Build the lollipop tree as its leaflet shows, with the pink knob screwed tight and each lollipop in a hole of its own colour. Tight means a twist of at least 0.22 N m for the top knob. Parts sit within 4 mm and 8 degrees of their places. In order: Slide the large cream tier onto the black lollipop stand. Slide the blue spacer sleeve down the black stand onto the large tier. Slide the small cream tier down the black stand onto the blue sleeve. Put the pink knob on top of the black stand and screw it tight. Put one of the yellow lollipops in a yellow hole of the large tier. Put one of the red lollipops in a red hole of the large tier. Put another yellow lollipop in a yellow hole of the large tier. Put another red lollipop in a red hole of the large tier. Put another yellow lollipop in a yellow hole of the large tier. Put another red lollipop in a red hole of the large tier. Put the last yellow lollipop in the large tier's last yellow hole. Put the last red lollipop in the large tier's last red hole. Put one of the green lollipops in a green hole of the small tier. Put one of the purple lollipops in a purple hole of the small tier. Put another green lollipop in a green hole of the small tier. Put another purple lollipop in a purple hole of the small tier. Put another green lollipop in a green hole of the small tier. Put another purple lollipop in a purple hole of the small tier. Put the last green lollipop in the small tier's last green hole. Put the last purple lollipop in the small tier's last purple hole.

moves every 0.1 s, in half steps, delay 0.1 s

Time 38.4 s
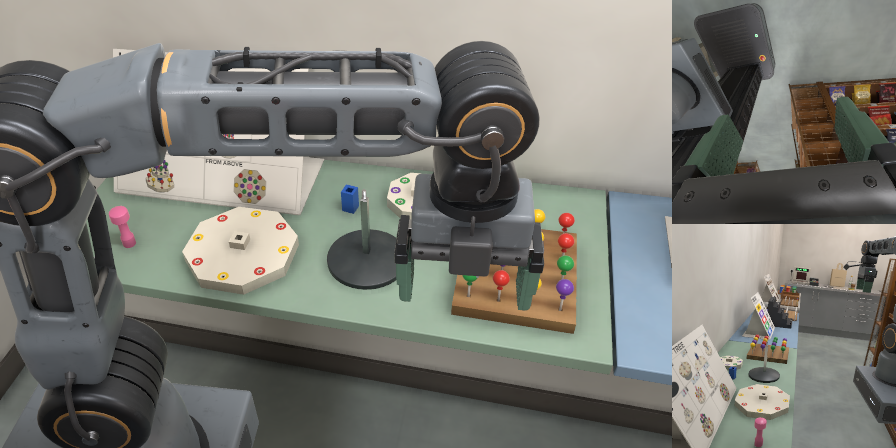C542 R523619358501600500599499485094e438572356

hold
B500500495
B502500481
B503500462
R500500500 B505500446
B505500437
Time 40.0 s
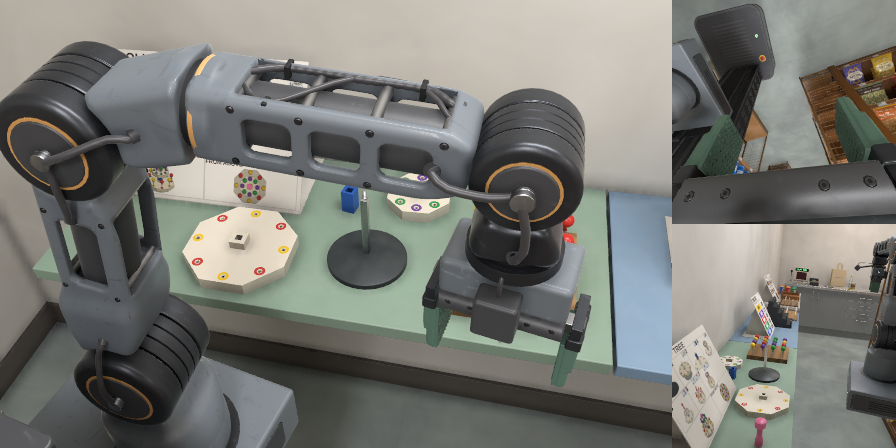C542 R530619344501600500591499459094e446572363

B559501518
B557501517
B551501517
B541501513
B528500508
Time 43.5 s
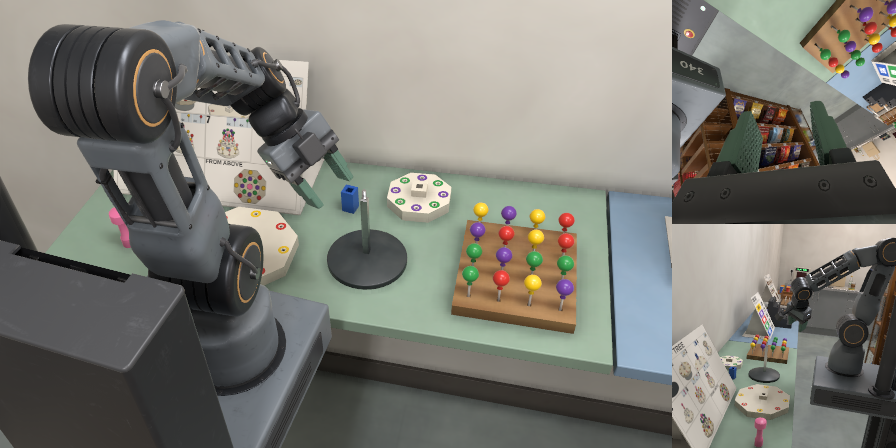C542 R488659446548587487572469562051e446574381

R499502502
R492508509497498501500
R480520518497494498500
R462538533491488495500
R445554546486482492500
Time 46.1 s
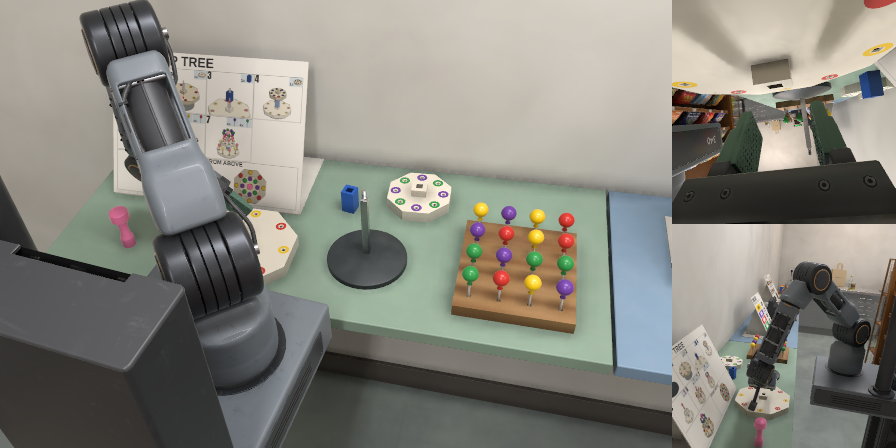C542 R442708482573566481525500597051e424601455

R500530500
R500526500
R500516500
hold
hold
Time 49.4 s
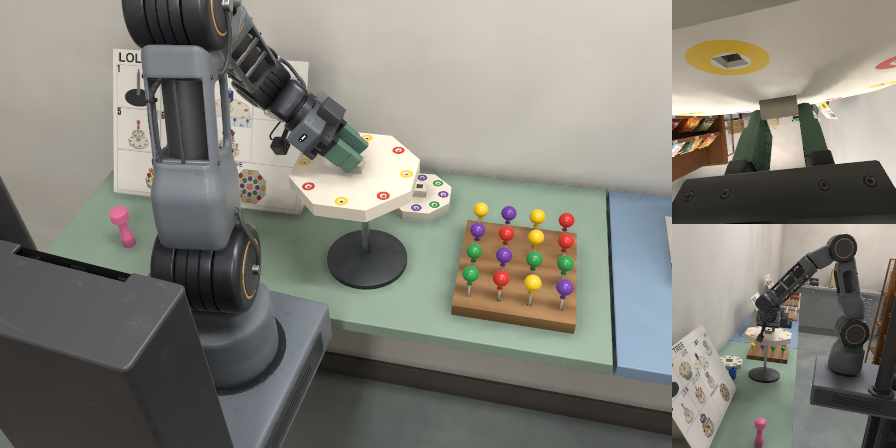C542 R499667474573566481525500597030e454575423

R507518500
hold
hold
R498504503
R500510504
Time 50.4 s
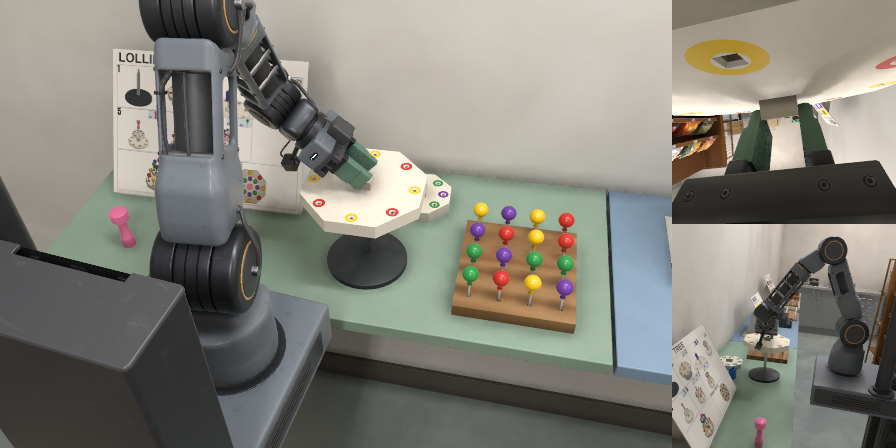C542 R501676475573565482525500597030e456578430

R498548499
R499560502
R499570502
R499576502
R499576502502498501500
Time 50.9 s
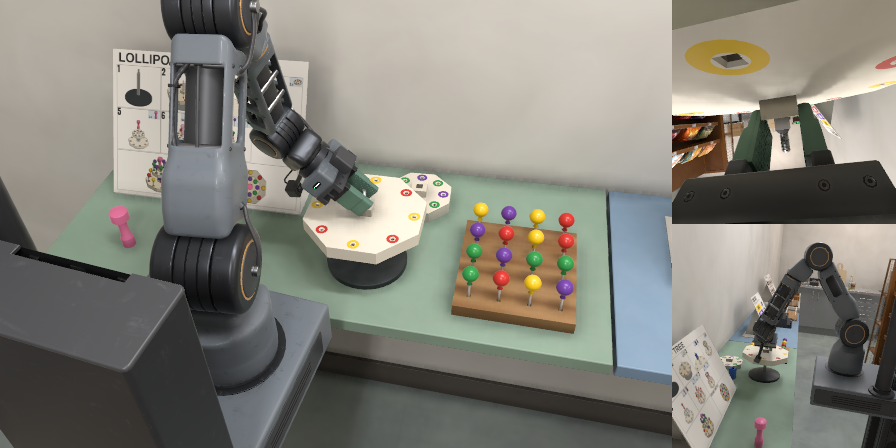C542 R501692475573565481525500597030e458584442

R499568502
R501560503
R499544502501500498500
R499528502
R499512502
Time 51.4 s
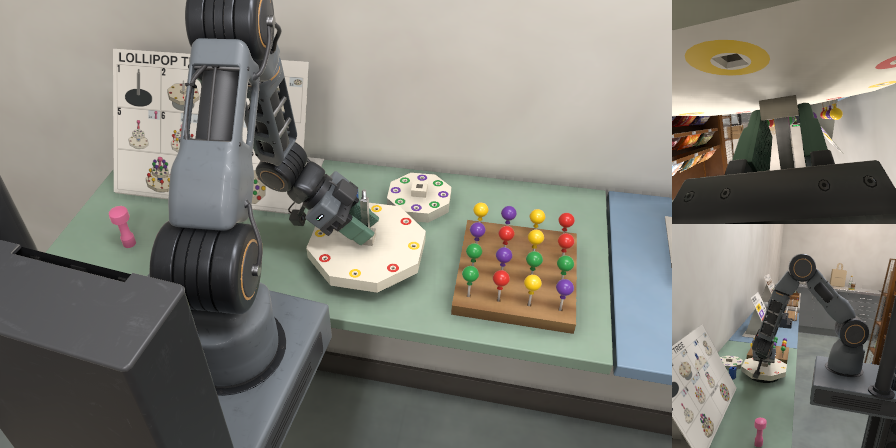C542 R501708475573565482525500597030e460595455

hold
hold
R500498500
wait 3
R500500500500500500514
R500500500500500500512
hold
hold
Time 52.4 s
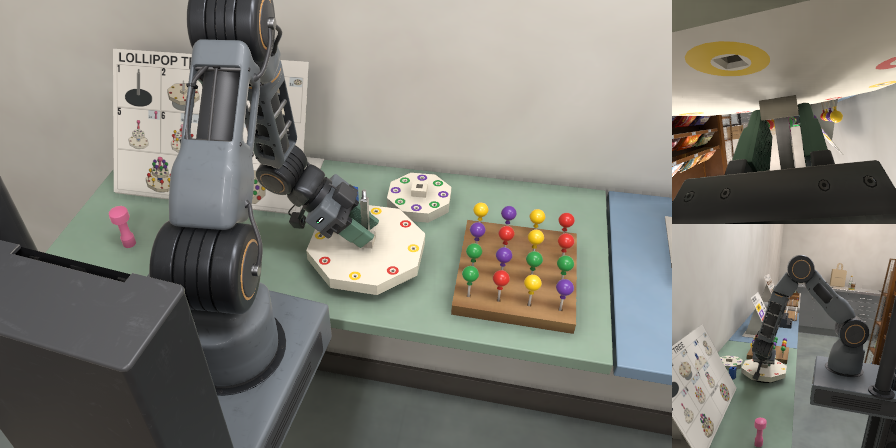C542 R501709475573565482524500597030e460596456

hold
R500500500
R496496502
R484486504
R471472510
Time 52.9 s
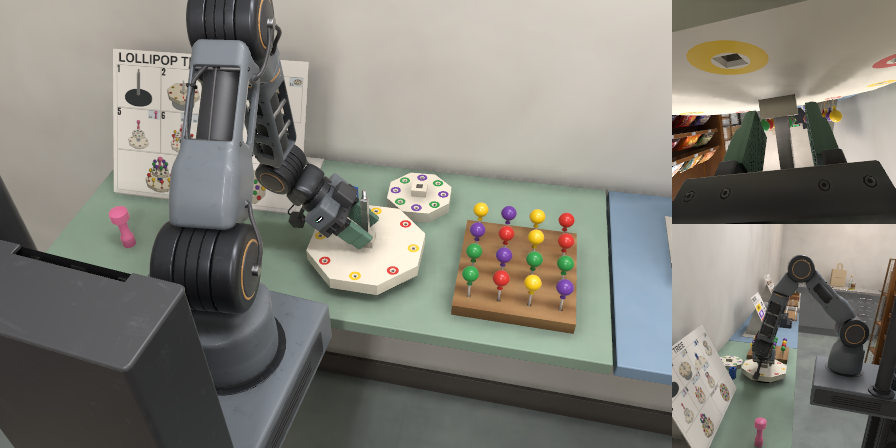C542 R500709475573565482524500597042e460596456

R457460521
R458460535504502509504
R474476552510506527500
R491492567517510545500
R499502579524514561500
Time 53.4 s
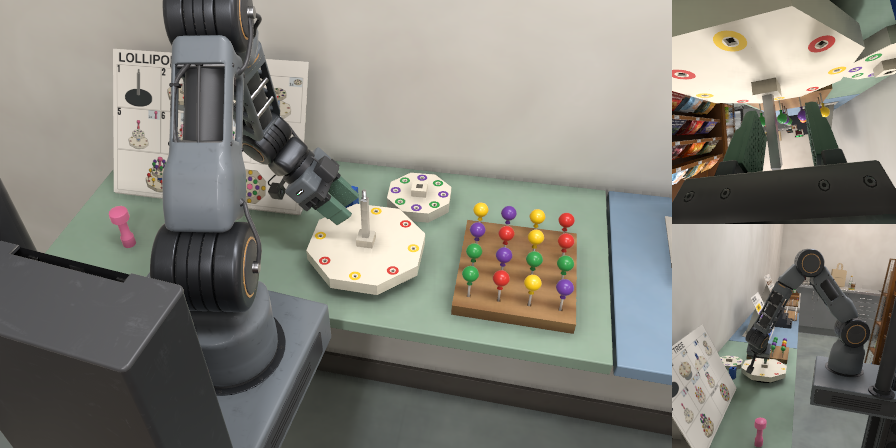C542 R492701484564575483527498596044e455590451

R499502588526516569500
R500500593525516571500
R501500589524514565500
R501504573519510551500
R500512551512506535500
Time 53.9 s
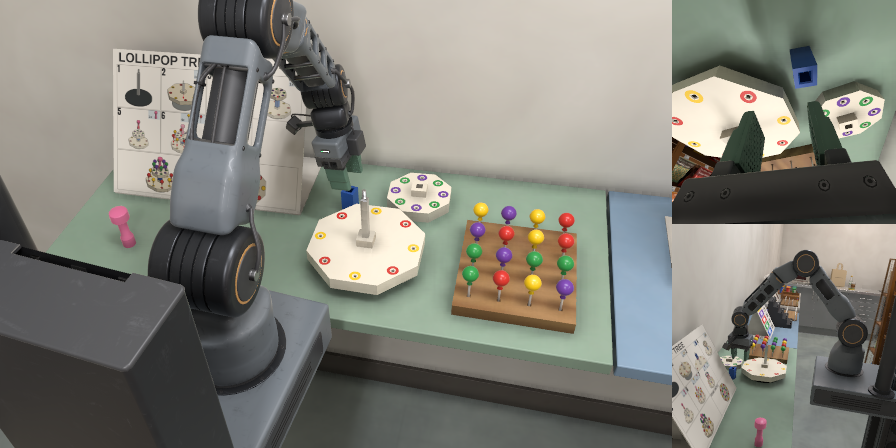C542 R492701507511599497541498591046e466591450

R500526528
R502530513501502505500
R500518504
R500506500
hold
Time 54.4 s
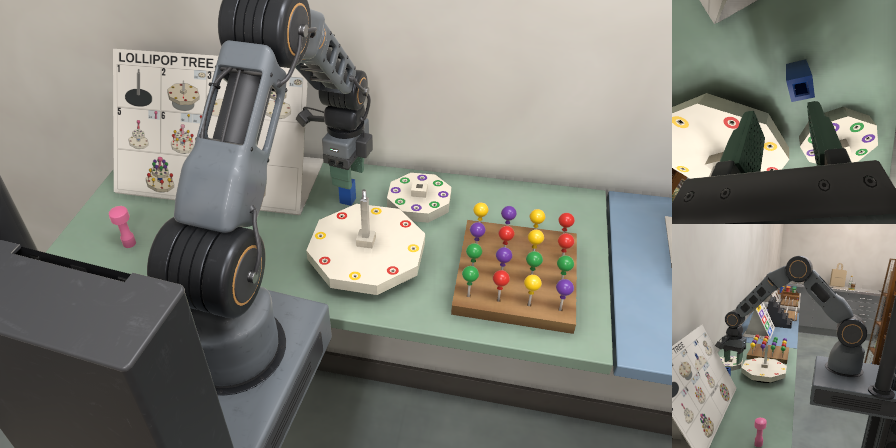C542 R492705512500600500544500590046e471597454

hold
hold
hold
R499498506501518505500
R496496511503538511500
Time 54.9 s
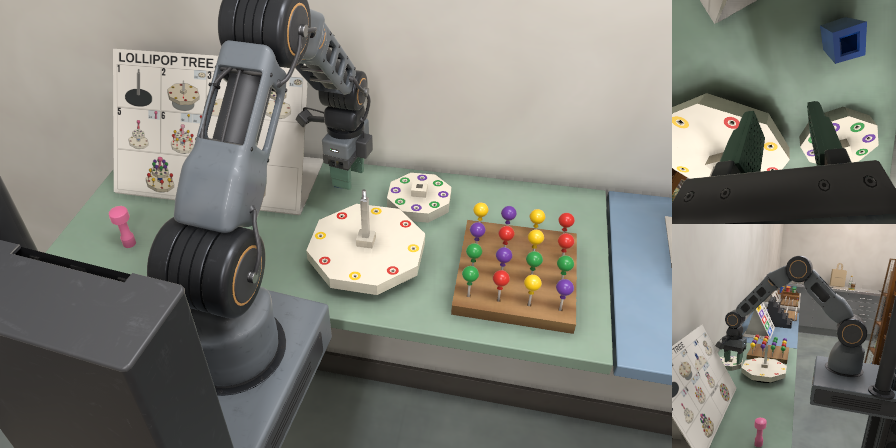C542 R491706512499600501545500589046e471597454

R496496514502556515500
R495496516500568519500
R495496516499572521500
R494496515496572523500
R495496513495572525500
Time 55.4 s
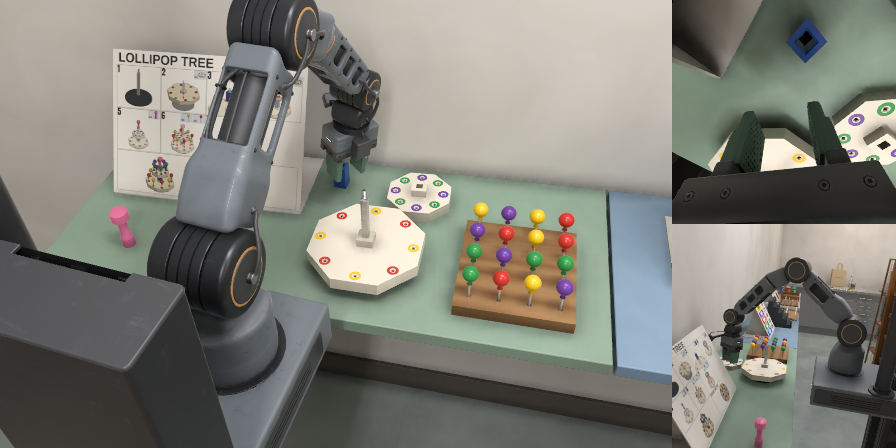C542 R490704516485599506585510551046e473599455

R495496513492570525500
R495496513489570526500
R495496513486570527500
R495496513485568526500
R495494513484566527500
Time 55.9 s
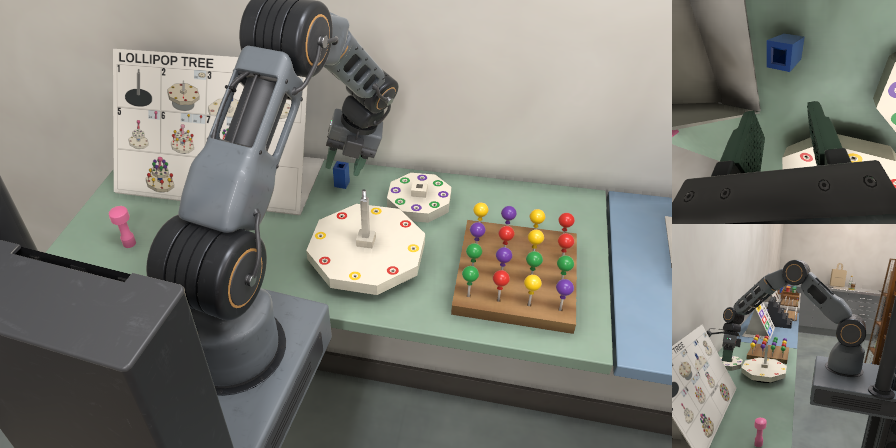C542 R489703520468594512593534488046e477601455

R495494513480566530500
R496496511477566531500
R495496513474564531500
R495496513473562533500
R497494512471560534500
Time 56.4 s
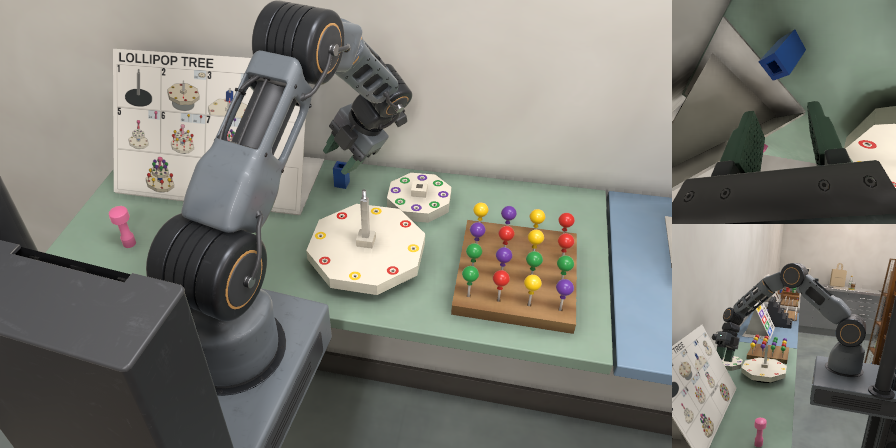C542 R487702523452586518556546432046e481605456

R497494512469560533500
R496496511466558533500
R496496511465556535500
R497496510462554536500
R496496511461552537500
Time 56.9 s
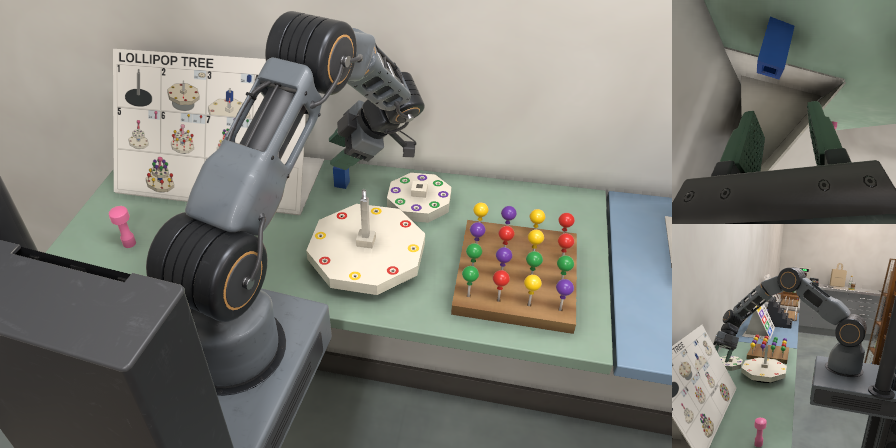C542 R486701526438574524498529404046e484609458

R496500511464546532500
R496506514470536526500
R497518512482520515500
R498526511494508506500
R500520504
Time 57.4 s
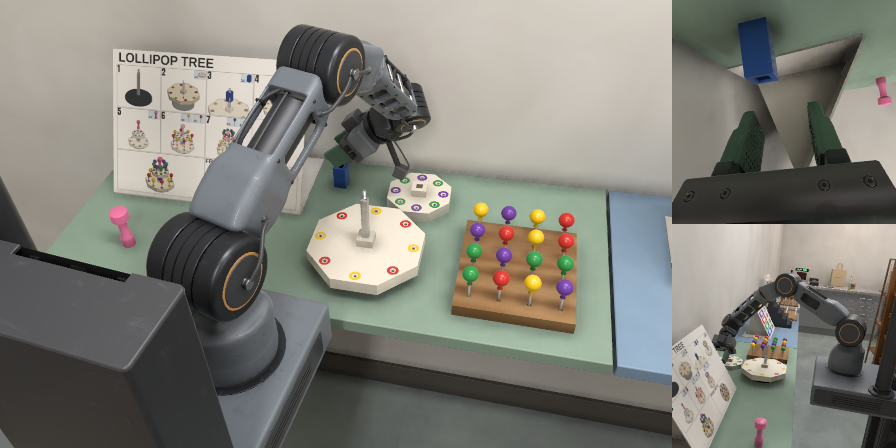C542 R485703529430566527464500407046e487615460

hold
hold
R500500500
R499502502
R499506509500498500500
R501514514
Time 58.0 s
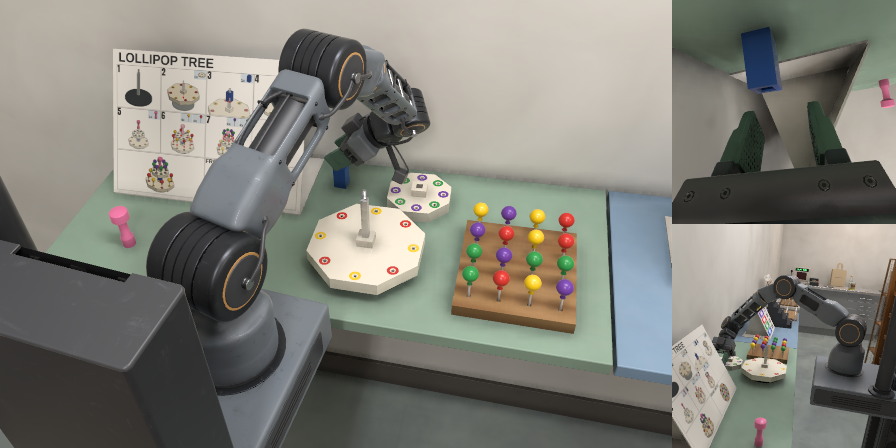C542 R485705530430565528464500407046e488617461

R501524514
R499532509
R500534504
R501532503
R500520500
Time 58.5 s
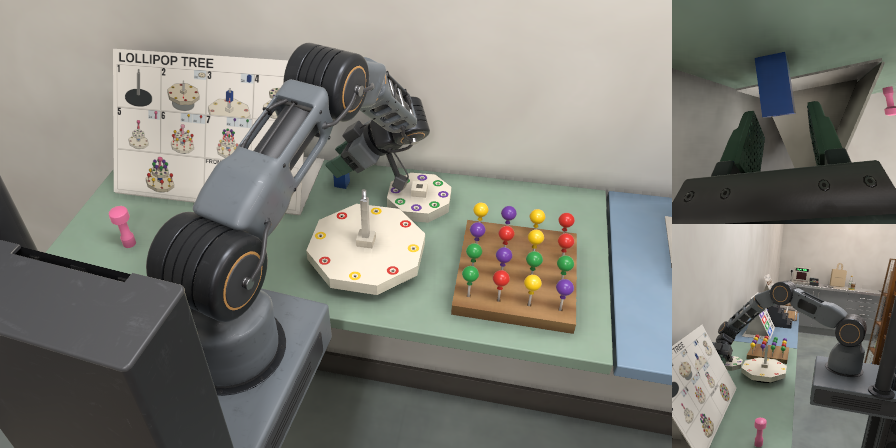C542 R485712533429565527464500407046e488624463

hold
hold
R500500500500500500470
hold
hold
hold
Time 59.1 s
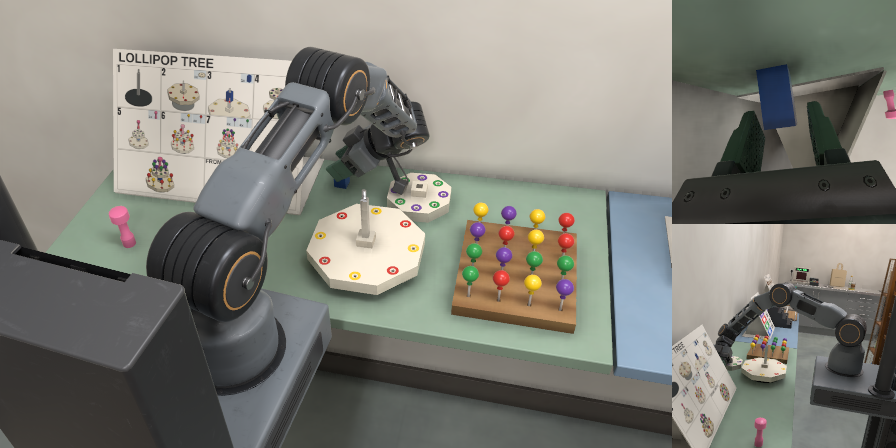C542 R485714533429565527464500407041e489626464

hold
hold
hold
hold
R500480500
R502460497500498500500
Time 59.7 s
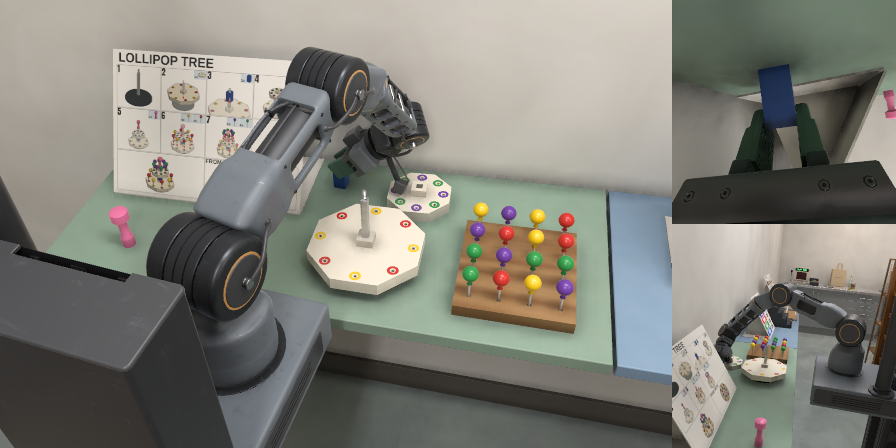C542 R485714533429565527464500407025e489626464

R503446483498490499500
R506442466498480499500
R509430442500458500500
R510422420500438500500
R514418410500426500500
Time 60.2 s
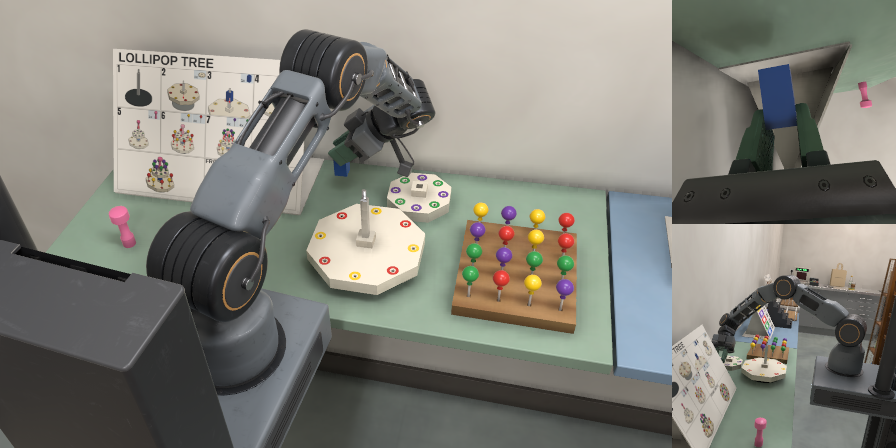C542 R486700526426566515480500402025e488616460

R516420411499420502500
R518426415499418502500
R518432420497418501500
R517436424497418501500
R519442430498418499500
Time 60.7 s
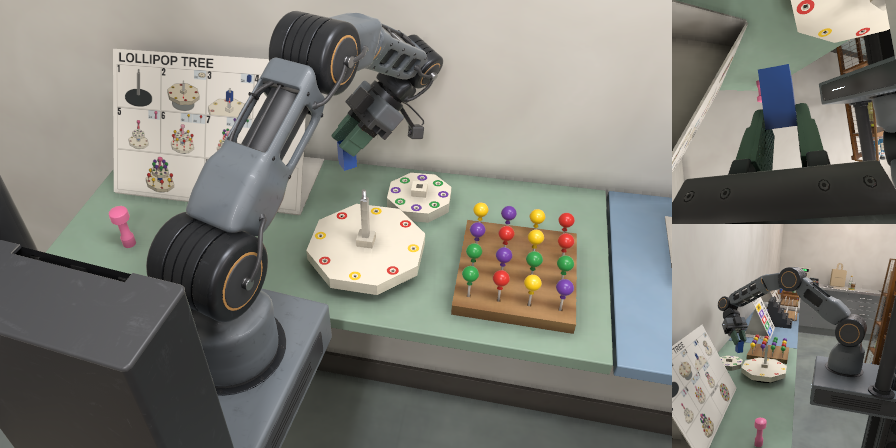C542 R490680503434566465548501412025e485608456

R519450437500422500500
R519454441499428502500
R517458440497446501500
R516462435498464499500
R517480433500470500500
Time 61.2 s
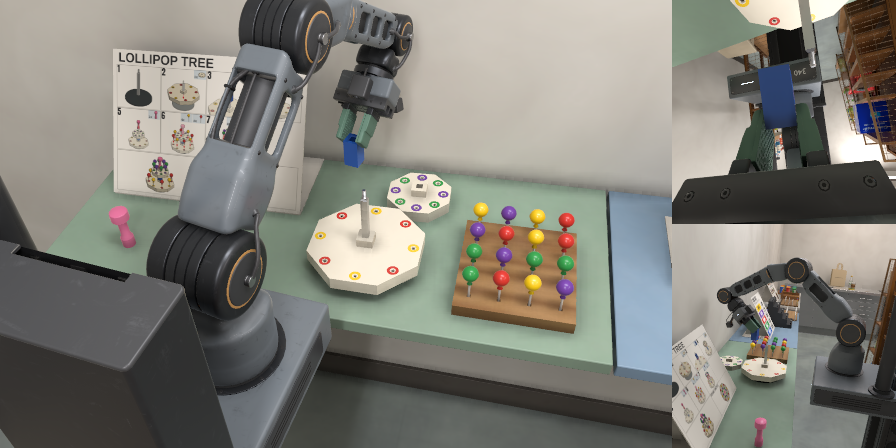C542 R495667486468566432591500458025e477598452

R515502439500472500500
R511522458497480501500
R505528475498490499500
R503520490500496500500
R501508498
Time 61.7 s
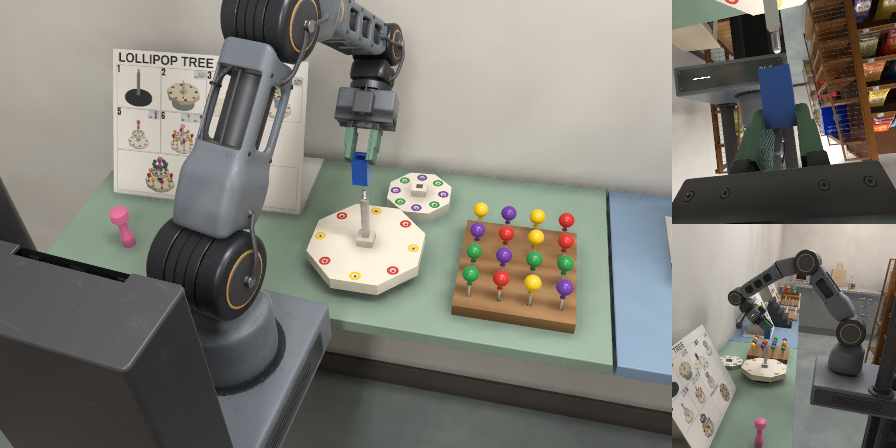C542 R498668473483565426597500477025e474591446

hold
hold
R500506500
R503512499
R503520499
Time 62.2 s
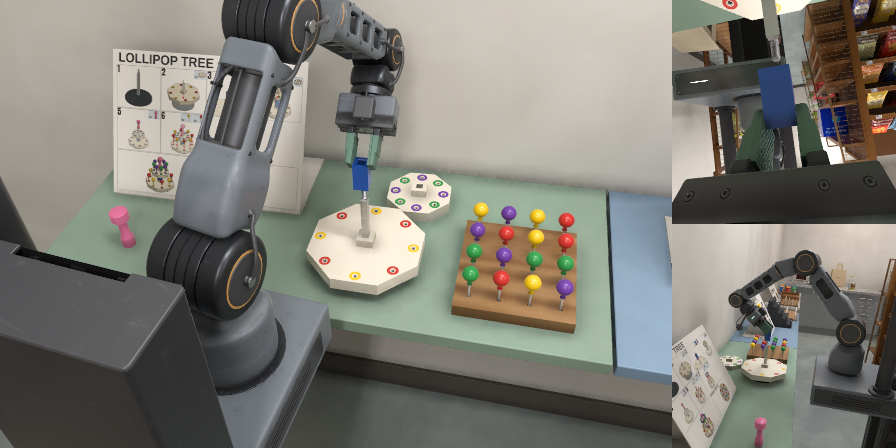C542 R499670473483566427597500477025e475591446

R502524501
R500530500
R500534500
R500540500
R500546500
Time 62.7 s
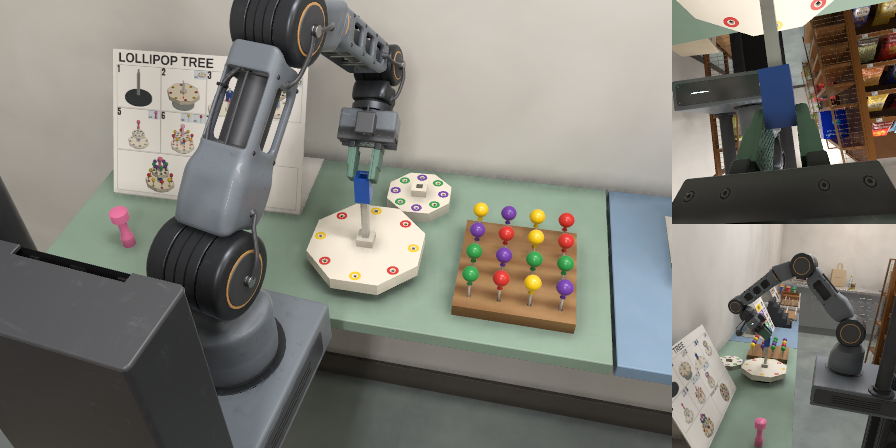C542 R499678473483566427597500477025e476594449

R500558500
R500566500
R500566500
R500558500
R500542500
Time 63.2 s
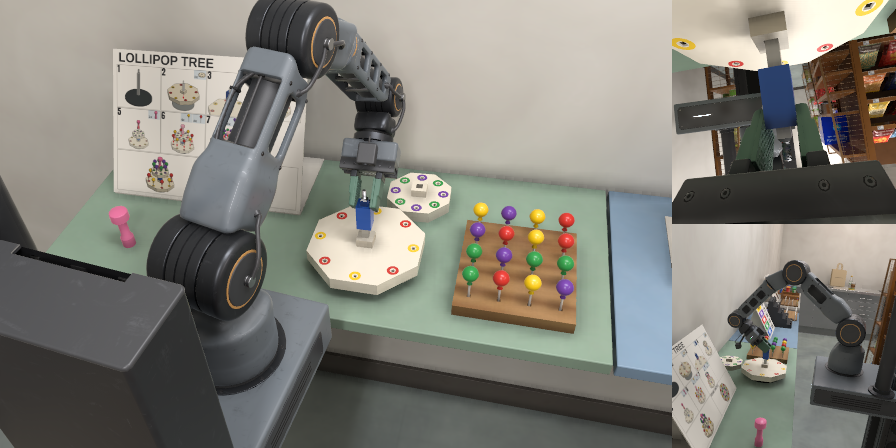C542 R499694473483565426597500477025e479601454

R500528500
hold
hold
R500500500
hold
R500500500500500500514
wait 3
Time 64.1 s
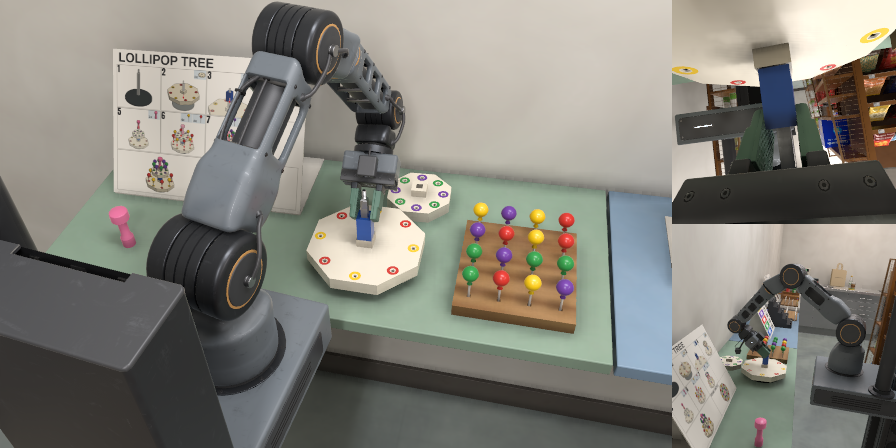C542 R499699473483566427597500477025e480605457

hold
hold
R501498503
R503488514
R507476527
